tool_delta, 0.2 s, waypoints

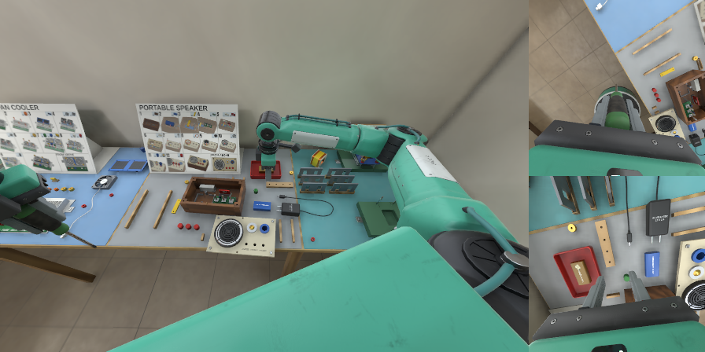R 16 508 462, 1 100 1, -3 1 -100, 45. L -456 342 171, -3 100 2, 68 1 73, 29. Base. Head -20 49. Camera 614, 0 75 66, 100 0 0

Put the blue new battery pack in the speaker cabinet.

R496553500499500503500 L500500500500500500471 B500500500 E500500
